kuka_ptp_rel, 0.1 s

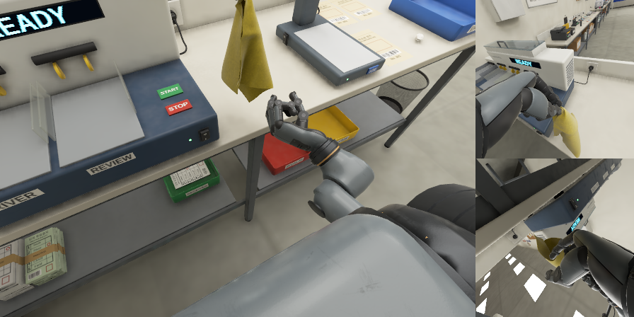R joints -47 29 -4 138 8 19 -87, 428 -321 907, 87 -37 32, 39 92 1, 14, tips 17 26 124, 25 68 125, 6 44 75, -13 40 67. L joints 128 9 -78 77 84 -101 146, 502 -242 1119, 31 -29 -90, -68 -74 0, 0, tips 15 -39 124, 24 -52 125, 6 -49 124, -14 -43 56. Torso joints 531. Head -28 56. Camera 113 -34 1274, 49 -26 -83, -47 -88 0

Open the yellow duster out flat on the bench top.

R: PTP_REL {A1 1.04, A2 -2.48, A3 -3.46, A4 0.42, A5 -2.52, A6 -0.21, A7 -2.97}
R: GRIP(13.3)
L: GRIP(0.3)
